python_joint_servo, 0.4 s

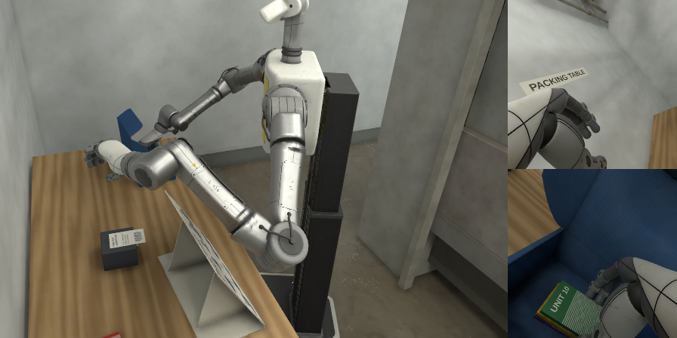R joints 32 61 -63 95 48 -29 22, 627 -344 49, 0 0 -100, 87 50 0, 50, tips 13 14 134, 26 80 135, 7 81 135, -11 47 60. L joints -4 57 26 130 87 -49 -10, 543 398 441, 53 -37 -77, -63 44 -64, 34, tips 15 -26 134, 25 -76 136, 6 -76 135, -11 -76 131. Torso joints 841. Base. Camera 163 1339 1009, -1 -87 -50, -100 -2 5
right.servo_j([0.559, 1.058, -1.091, 1.650, 0.841, -0.508, 0.375])
right.gripper.move(0.050)
right.move_thumb(0.013, 0.014, 0.134)
right.move_index(0.026, 0.080, 0.135)
right.move_middle(0.007, 0.081, 0.135)
right.move_ring(-0.011, 0.047, 0.060)
left.servo_j([-0.062, 1.003, 0.448, 2.273, 1.512, -0.863, -0.171])
left.gripper.move(0.034)
left.move_thumb(0.015, -0.026, 0.134)
left.move_index(0.025, -0.076, 0.136)
left.move_middle(0.006, -0.076, 0.135)
left.move_ring(-0.011, -0.076, 0.131)
torso.move(0.841)
base.move(0.000, 0.000, 0.000)

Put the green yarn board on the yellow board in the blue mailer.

right.servo_j([0.557, 1.044, -1.095, 1.624, 0.840, -0.495, 0.365])
right.gripper.move(0.035)
right.move_thumb(0.010, 0.028, 0.132)
right.move_index(0.025, 0.074, 0.134)
right.move_middle(0.007, 0.075, 0.134)
right.move_ring(-0.011, 0.046, 0.061)
left.servo_j([-0.059, 1.003, 0.444, 2.271, 1.510, -0.862, -0.170])
left.move_thumb(0.015, -0.027, 0.134)
